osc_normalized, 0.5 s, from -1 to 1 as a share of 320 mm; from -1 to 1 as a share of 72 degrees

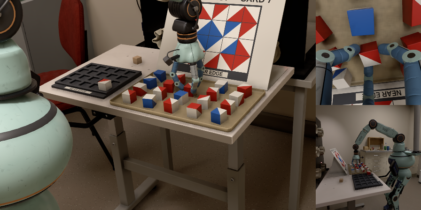R 504 -157 756, 0 -1 -100, 67 74 0, 36, tips 0 -24 147, 23 14 147, -24 14 147. Base. Camera -538 -780 1312, 72 52 -45, 55 -83 -9

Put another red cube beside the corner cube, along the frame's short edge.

[-0.008, 0.047, 0.093, 0.004, -0.006, -0.007, 0.72, 0.000, 0.006, -0.001, -0.007, -0.005, -0.001, 0.007, -0.005, -0.001, 0.000, 0.000, 0.000]
